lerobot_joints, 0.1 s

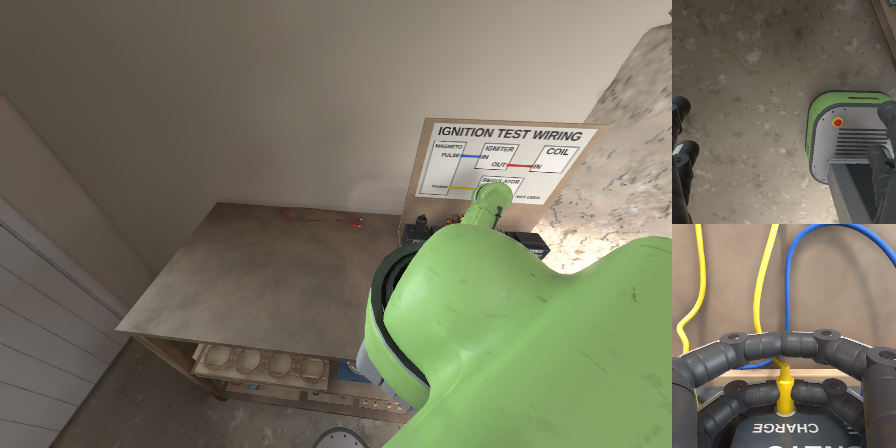R joints 85 25 52 28 122 141 3, 112 -724 34, -6 7 -100, 81 59 0, 0, tips 18 -7 129, 18 4 129, -18 11 129, -18 -10 129. L joints 26 -22 72 60 55 -141 119, 429 364 -21, 0 0 -100, 0 -100 0, 126, tips 18 74 147, 18 -74 147, -18 -74 147, -18 74 147. Torso joints 663. Base. Head -48 42. Camera 87 -64 666, 50 -55 -67, -74 -67 0
{"right_j1.pos": 85.1, "right_j2.pos": 24.7, "right_j3.pos": 51.8, "right_j4.pos": 28.4, "right_j5.pos": 122.4, "right_j6.pos": 140.7, "right_j7.pos": 3.1, "right_grip.pos": 0, "right_thumb_x.pos": 18.4, "right_thumb_y.pos": -6.5, "right_thumb_z.pos": 129.5, "right_index_x.pos": 18.4, "right_index_y.pos": 3.5, "right_index_z.pos": 129.5, "right_middle_x.pos": -18.4, "right_middle_y.pos": 11.2, "right_middle_z.pos": 128.9, "right_ring_x.pos": -18.4, "right_ring_y.pos": -10.4, "right_ring_z.pos": 129.0, "left_j1.pos": 25.7, "left_j2.pos": -22.3, "left_j3.pos": 71.7, "left_j4.pos": 60.3, "left_j5.pos": 55.0, "left_j6.pos": -141.5, "left_j7.pos": 119.3, "left_grip.pos": 100, "left_thumb_x.pos": 18.4, "left_thumb_y.pos": 74.0, "left_thumb_z.pos": 146.6, "left_index_x.pos": 18.4, "left_index_y.pos": -74.1, "left_index_z.pos": 146.5, "left_middle_x.pos": -18.4, "left_middle_y.pos": -74.1, "left_middle_z.pos": 146.5, "left_ring_x.pos": -18.4, "left_ring_y.pos": 74.1, "left_ring_z.pos": 146.5, "t1.pos": 662.6, "forward.pos": 0.0, "left.pos": 0.0, "turn_left.pos": 0.0, "pan.pos": -48.1, "tilt.pos": 42.0}

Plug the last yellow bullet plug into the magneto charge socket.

{"right_j1.pos": 85.0, "right_j2.pos": 24.9, "right_j3.pos": 51.6, "right_j4.pos": 28.3, "right_j5.pos": 122.4, "right_j6.pos": 140.6, "right_j7.pos": 3.2, "right_grip.pos": 13, "right_thumb_x.pos": 18.4, "right_thumb_y.pos": -18.5, "right_thumb_z.pos": 131.5, "right_index_x.pos": 18.4, "right_index_y.pos": 18.5, "right_index_z.pos": 130.5, "right_middle_x.pos": -18.4, "right_middle_y.pos": 18.2, "right_middle_z.pos": 130.9, "right_ring_x.pos": -18.4, "right_ring_y.pos": -18.4, "right_ring_z.pos": 131.0, "left_j1.pos": 25.6, "left_j2.pos": -22.3, "left_j3.pos": 71.7, "left_j4.pos": 60.2, "left_j5.pos": 55.0, "left_j6.pos": -141.5, "left_j7.pos": 119.4, "left_grip.pos": 100, "left_thumb_x.pos": 18.4, "left_thumb_y.pos": 74.0, "left_thumb_z.pos": 146.6, "left_index_x.pos": 18.4, "left_index_y.pos": -74.1, "left_index_z.pos": 146.5, "left_middle_x.pos": -18.4, "left_middle_y.pos": -74.1, "left_middle_z.pos": 146.5, "left_ring_x.pos": -18.4, "left_ring_y.pos": 74.1, "left_ring_z.pos": 146.5, "t1.pos": 662.6, "forward.pos": -0.1, "left.pos": 0.1, "turn_left.pos": 0.0, "pan.pos": -48.0, "tilt.pos": 42.0}
